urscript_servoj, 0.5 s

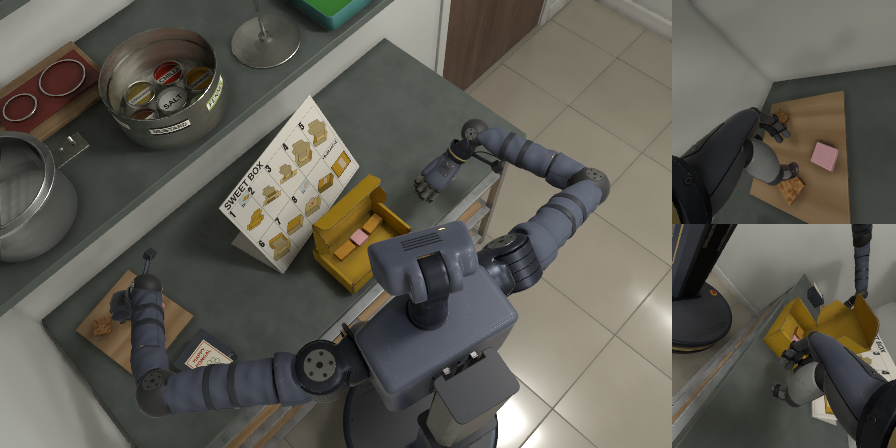R joints 37 70 -47 102 116 -72 -97, 432 -289 922, 19 16 -97, -34 94 9, 27, tips 15 26 124, 21 68 125, 4 68 125, -13 68 121, -27 70 109. L joints 89 70 -111 81 53 -62 88, 551 578 910, 0 0 -100, -50 -86 0, 40, tips 15 -19 125, 24 -74 125, 6 -74 126, -10 -40 66, -21 -39 60. Torso joints 725. Base. Camera -224 241 2392, 43 -15 -89, -48 -87 -9
servoj([0.6541, 1.2258, -0.8212, 1.7741, 2.0223, -1.2561, -1.6941]) # right
rq_move(183) # right
set_thumb([0.015, 0.026, 0.124]) # right
set_index([0.021, 0.068, 0.125]) # right
set_middle([0.004, 0.068, 0.125]) # right
set_ring([-0.013, 0.068, 0.121]) # right
set_little([-0.027, 0.070, 0.109]) # right
servoj([1.5598, 1.2281, -1.9337, 1.4209, 0.9300, -1.0749, 1.5297]) # left
rq_move(148) # left
set_thumb([0.015, -0.019, 0.125]) # left
set_index([0.024, -0.074, 0.125]) # left
set_middle([0.006, -0.074, 0.126]) # left
set_ring([-0.010, -0.040, 0.066]) # left
set_little([-0.021, -0.039, 0.060]) # left
set_torso([0.725])
set_base([0.000, 0.000, 0.0000])

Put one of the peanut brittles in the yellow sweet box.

servoj([0.6583, 1.2303, -0.8181, 1.7795, 2.0265, -1.2603, -1.6886]) # right
set_thumb([0.015, 0.025, 0.124]) # right
servoj([1.4704, 1.0133, -1.9325, 0.7961, 1.1818, -0.9520, 1.3264]) # left
set_thumb([0.015, -0.018, 0.124]) # left
set_torso([0.722])
